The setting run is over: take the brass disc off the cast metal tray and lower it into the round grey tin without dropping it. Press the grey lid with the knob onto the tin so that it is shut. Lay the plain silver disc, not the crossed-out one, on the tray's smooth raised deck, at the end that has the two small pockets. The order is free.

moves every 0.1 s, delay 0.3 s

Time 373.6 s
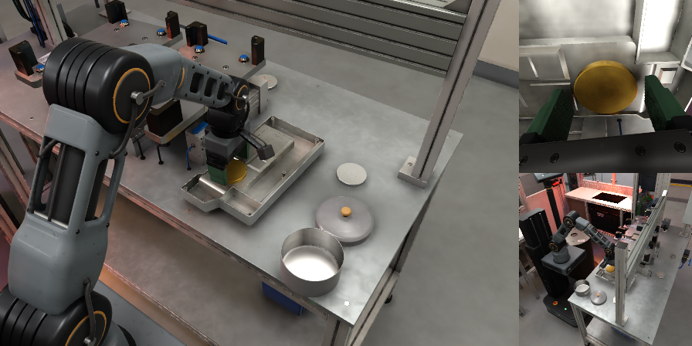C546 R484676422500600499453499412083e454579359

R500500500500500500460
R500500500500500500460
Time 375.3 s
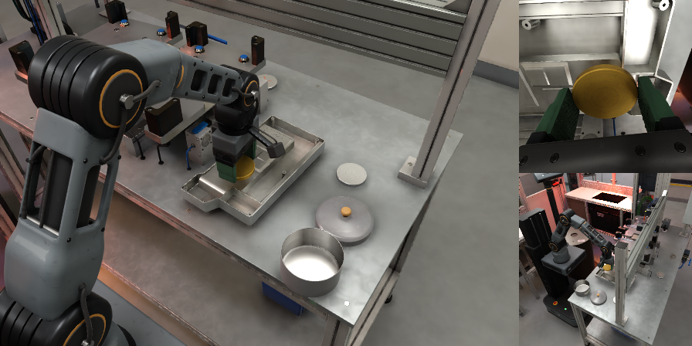C546 R490668414499600500453499412069e454574351

R531500456
R531500456
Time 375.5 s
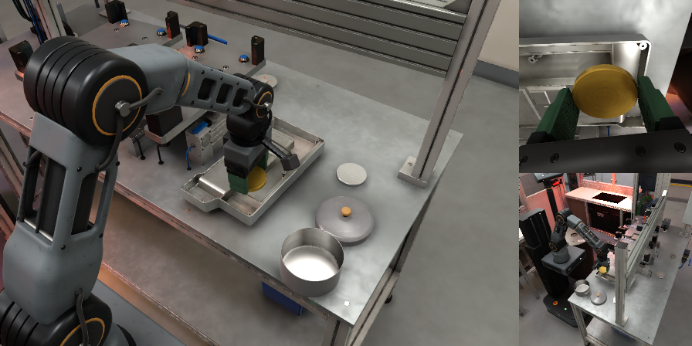C546 R496667405499600500453499412069e456572347

R531500455
R531500457
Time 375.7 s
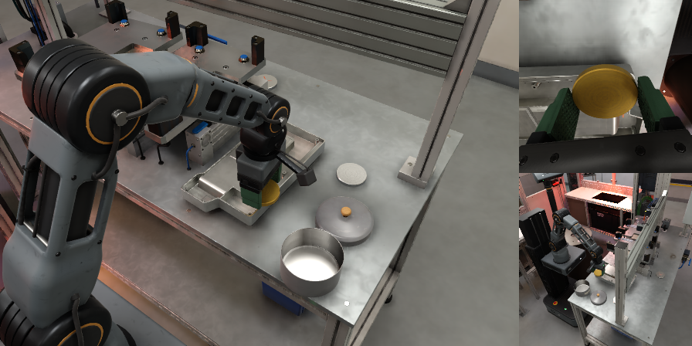C546 R503667396499600500453500412069e457571342

R529500458
R524502465
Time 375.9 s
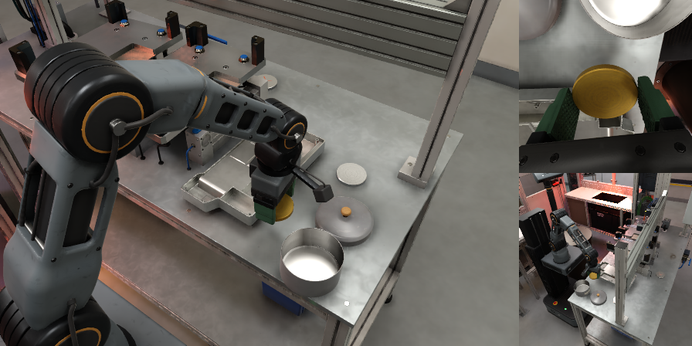C546 R510668387499600500453499412069e459570339

R518504474500500500500
R511505485
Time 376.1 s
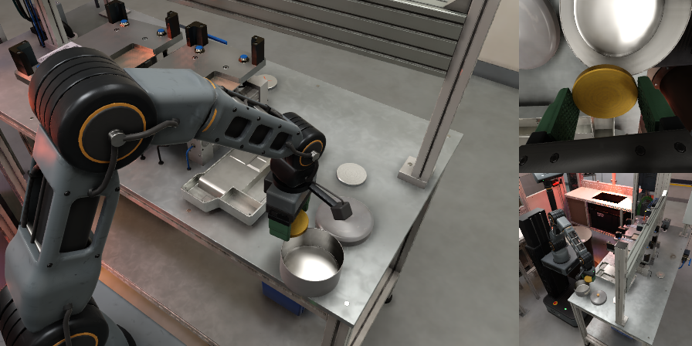C546 R516668378500600500453500412069e461570336

R505502494
hold
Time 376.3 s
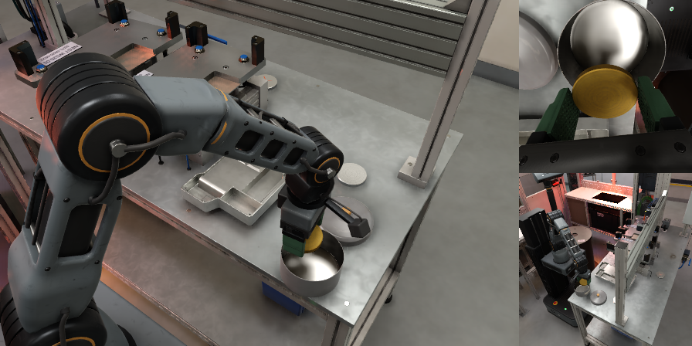C546 R522668370500600500453500412069e463570333

hold
R500501500
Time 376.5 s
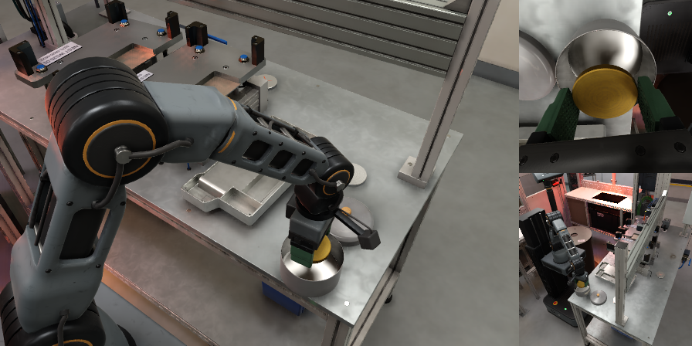C546 R525669366499600500453500412069e465571333

R500510500
R499521500
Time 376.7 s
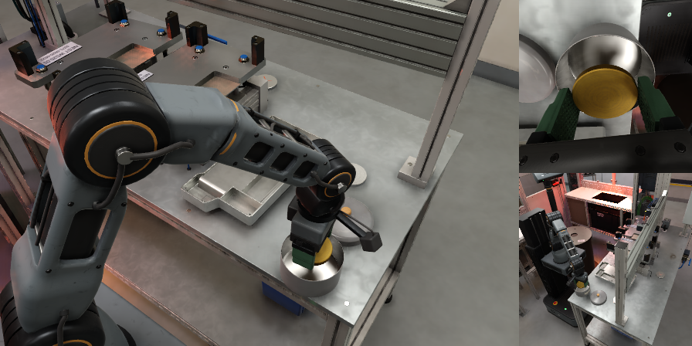C546 R525670366500600500453500412069e465571333

R499527500
R499527499
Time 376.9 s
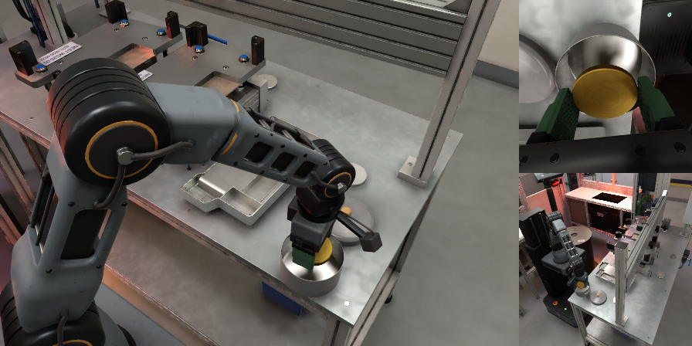C546 R525670366500600500453500412069e465571333

R500522500
R500517500
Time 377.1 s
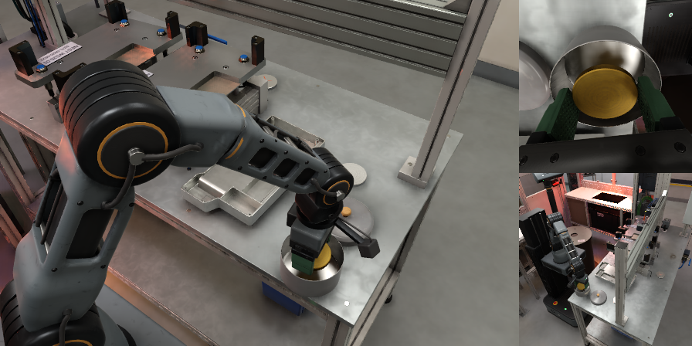C546 R525676366499600500453499412069e467572334

R500512500
R500509500
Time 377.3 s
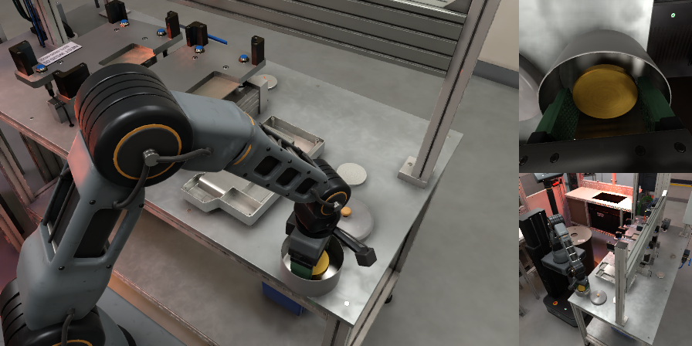C546 R525681366500600500453500412069e470574335

hold
R500501500
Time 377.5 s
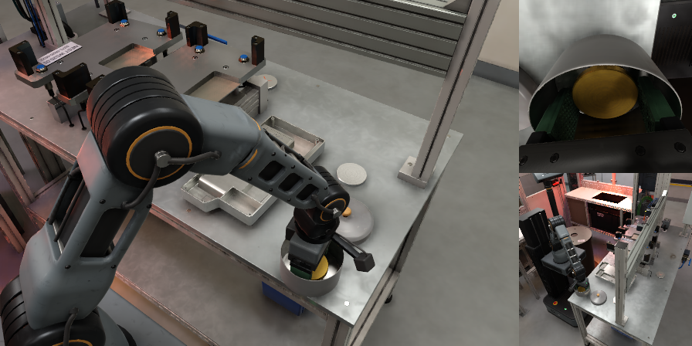C546 R525685366500600500453499412069e472576337

hold
hold
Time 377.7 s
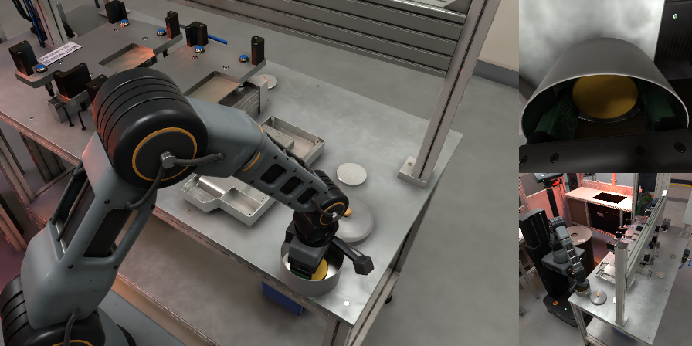C546 R525686366500600500453499412069e473576337

R499502500500500500514
R499502500500500500503
R500496500
R500487500
R500472500
R500458500500500500500
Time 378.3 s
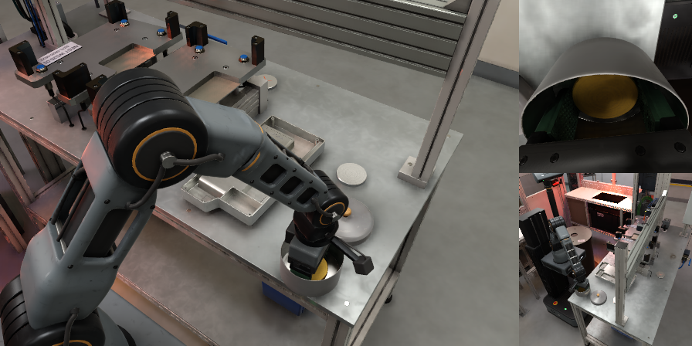C546 R525686366500600500453499412069e473576337

R506457507
R516465519
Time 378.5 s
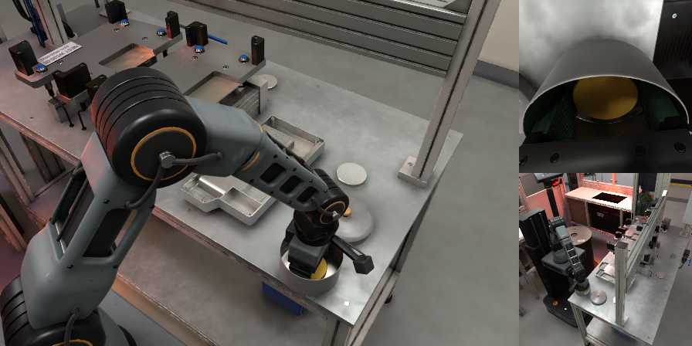C546 R525685366499600499453499412073e472576337

R526479530
R532493538
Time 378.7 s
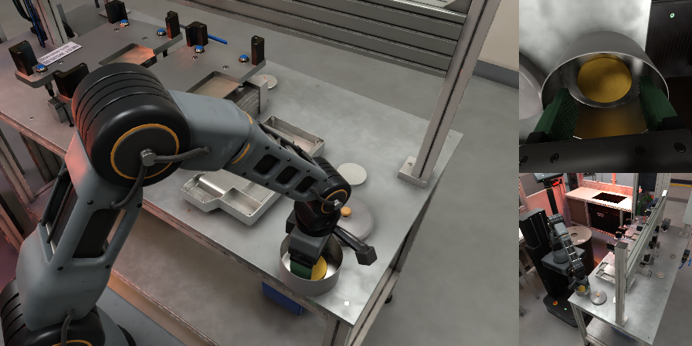C546 R525676366500600499453499412072e468573334

R534503541
R534506541
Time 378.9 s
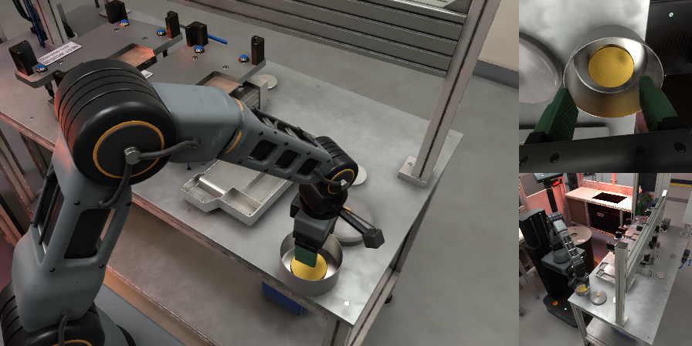C546 R527668369500600500453500412072e467572334

R530505536
R523504528
